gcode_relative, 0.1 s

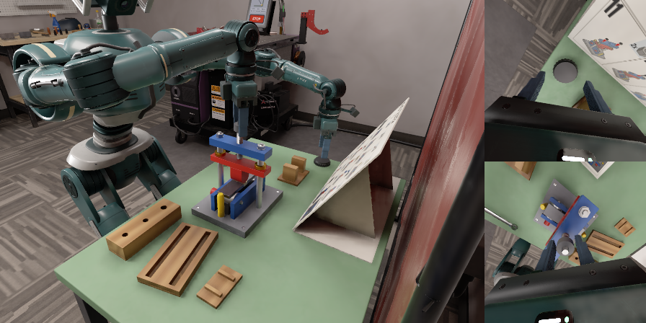R 456 3 235, 0 0 -100, 74 -67 0, 37. L 565 365 55, 0 -1 -100, 42 -91 1, 75. Base. Camera 827 -572 522, -47 74 -49, 84 54 1

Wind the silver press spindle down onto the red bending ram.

T1 G91 G1 X0.3 Y-0.4 Z0.0 A0.0 B0.0 C-0.1 S0.0
